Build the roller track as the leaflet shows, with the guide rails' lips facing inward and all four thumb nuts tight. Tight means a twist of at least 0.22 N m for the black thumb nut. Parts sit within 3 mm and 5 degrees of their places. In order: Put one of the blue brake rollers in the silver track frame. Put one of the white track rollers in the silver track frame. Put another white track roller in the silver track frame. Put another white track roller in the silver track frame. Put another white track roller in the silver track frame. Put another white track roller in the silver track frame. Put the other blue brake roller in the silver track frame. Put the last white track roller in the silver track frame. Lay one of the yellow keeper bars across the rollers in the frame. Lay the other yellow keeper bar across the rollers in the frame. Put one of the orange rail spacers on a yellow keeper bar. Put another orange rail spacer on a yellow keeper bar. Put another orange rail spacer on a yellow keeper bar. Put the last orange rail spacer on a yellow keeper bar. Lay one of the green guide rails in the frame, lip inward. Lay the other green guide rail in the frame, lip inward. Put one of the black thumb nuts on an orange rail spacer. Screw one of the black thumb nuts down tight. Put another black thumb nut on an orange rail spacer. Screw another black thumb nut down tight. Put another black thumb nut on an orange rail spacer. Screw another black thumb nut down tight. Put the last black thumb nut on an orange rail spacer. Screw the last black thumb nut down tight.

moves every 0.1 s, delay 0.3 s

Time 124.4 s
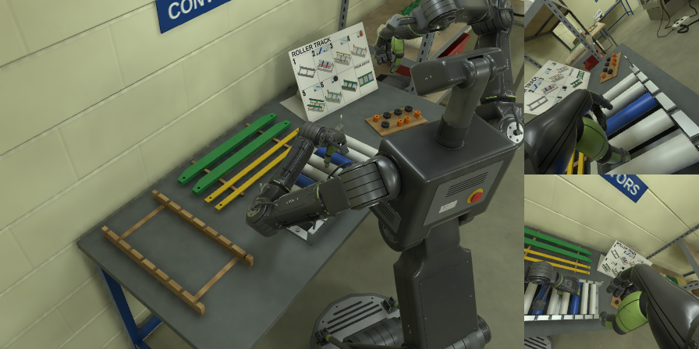C543 R587653524500600500456500590034t515523624i521571626m504572625r488572622l472574609e656629545 L565753543510598514439518423068t515509624i517397625m506456580r490460566l479461560e507738460

hold
Rt500499500i500502500m500499500
Rt500492502i499510502m500492496r500495498l500498500
Rt500480501i497522501m501476477r501478485l503485496
Rt500471499i495528498m502475462r502468464l507468480
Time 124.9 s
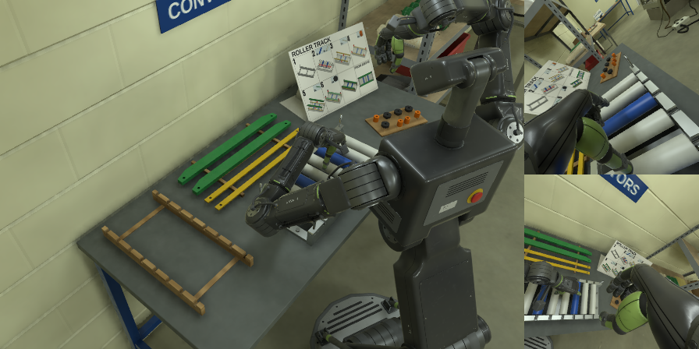C543 R587653524500600500456500590034t515523624i521571626m504572625r488572622l472574609e656629545 L565753543510598514439517423071t515512623i515396624m506456575r490460566l479461560e507738460

Rt500474497i495523496m502485462r502476456l506468462
Ri497512497m501495477r501491466l505484461
Rl501497473
Rm500499494l500500490
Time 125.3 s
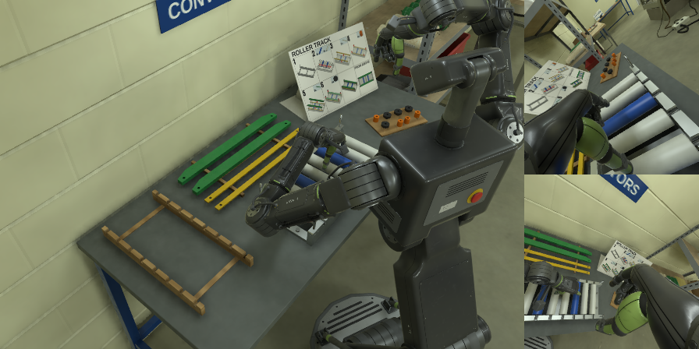C543 R587653524500600500456500590059t515498625i517598626m505545593r489542594l476547596e656629545 L565753543510598514439517423071t515512623i515396624m506456574r490460566l479461560e507738460

Rr500500498
Rr500500498l500500498
Rl500500498
Rr500500498
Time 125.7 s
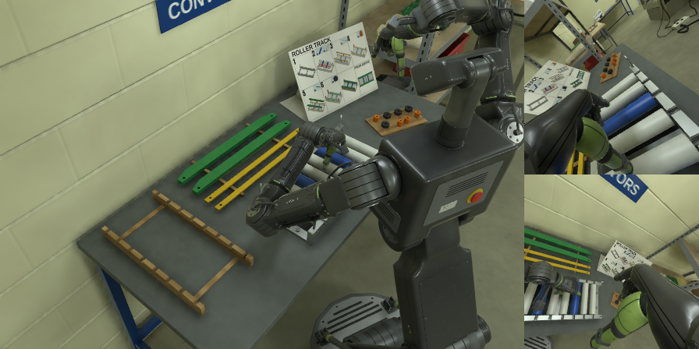C543 R587653524500600500456500590071t515488623i515606624m506543576r490539570l479538562e656629545 L565753543510598514439517423071t515512623i515396624m506456574r490460566l479461560e507738460

R499505502t500514502i500491502r500501498l500501499e502501501 L495499498500496500500t500486501i500509501
R493517509500498500500t500517502i500489502e507502503 L481500494499489501500t500483501i500512501
R487531517500496500500t500514501i500487501r500501499e510504505 L465502491498481501500t500486501i500510500
R481542525500495500500t500509500i500489500e504513512 L452503488497475501500t500488500i500505498
R478549529500495500500t500509500i500490500e496523520 L444503486497471502500t500486500i500508499
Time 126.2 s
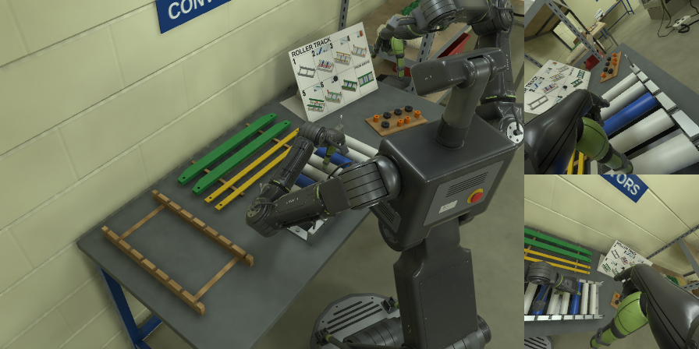C543 R586657526500600500455500589056t515499625i515597626m506543575r490540567l479539560e657630545 L562753542509599514444517419055t515500624i515405627m506456574r490460566l479461560e506738457

R477553530500495501500t500511500i500490500e492529523 L440503485497469502500t500487500i500512500
R478552529500494501500t500510500i500489500 L441502486496469501500t500489500i500513500
R478551529500494501500t500509500i500489500 L442502485496469500500t500497500i500512500
R477551530501494501500t500499499i500498499e486538521 L443502485496468500500t500499500i500505500e497494479
